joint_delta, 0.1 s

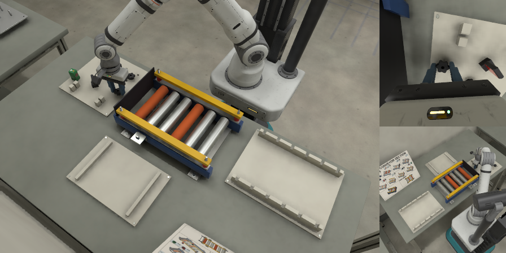R joints 43 33 101 1 46 -59, 456 -370 853, 1 0 -100, 26 -97 0, 33. Torso joints 416. Base. Camera 911 269 1722, -46 -29 -84, -56 83 2

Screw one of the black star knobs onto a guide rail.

R500478497500524480489 B500500500
